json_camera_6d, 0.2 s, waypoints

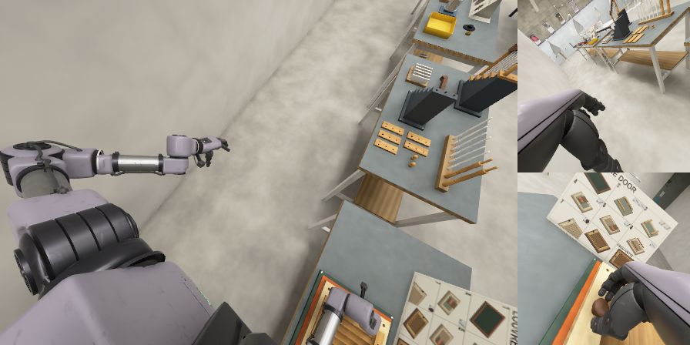R 423 573 726, -1 39 92, 81 54 -22, 36, tips 15 21 125, 23 72 125, 5 72 126, -11 40 65, -27 38 59. L -188 -74 790, 0 40 92, -67 68 -30, 96, tips 15 12 123, 26 -105 124, 5 -106 125, -16 -106 122, -40 -102 103. Base. Camera 954, 0 -40 -92
{"right": {"position": [0.423, 0.573, 0.726], "rotation": [0.582, -0.747, 0.321, 0.813, 0.539, -0.221], "gripper": 0.036, "thumb": [0.015, 0.021, 0.125], "index": [0.023, 0.072, 0.125], "middle": [0.005, 0.072, 0.126], "ring": [-0.011, 0.040, 0.065], "little": [-0.027, 0.038, 0.059]}, "left": {"position": [-0.188, -0.074, 0.790], "rotation": [0.740, 0.616, -0.270, -0.673, 0.678, -0.297], "gripper": 0.096, "thumb": [0.015, 0.012, 0.123], "index": [0.026, -0.105, 0.124], "middle": [0.005, -0.106, 0.125], "ring": [-0.016, -0.106, 0.122], "little": [-0.040, -0.102, 0.103]}, "base": [0.000, 0.000, 0.000]}

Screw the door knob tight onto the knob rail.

{"right": {"position": [0.423, 0.573, 0.726], "rotation": [-0.223, -0.899, 0.378, 0.975, -0.206, 0.086], "gripper": 0.036, "thumb": [0.015, 0.021, 0.125], "index": [0.023, 0.072, 0.125], "middle": [0.005, 0.073, 0.126], "ring": [-0.012, 0.040, 0.066], "little": [-0.027, 0.038, 0.059]}, "left": {"position": [-0.188, -0.074, 0.790], "rotation": [0.740, 0.616, -0.269, -0.673, 0.678, -0.296], "gripper": 0.096, "thumb": [0.015, 0.012, 0.123], "index": [0.026, -0.105, 0.124], "middle": [0.005, -0.106, 0.125], "ring": [-0.016, -0.106, 0.122], "little": [-0.040, -0.102, 0.103]}, "base": [0.000, 0.000, 0.000]}
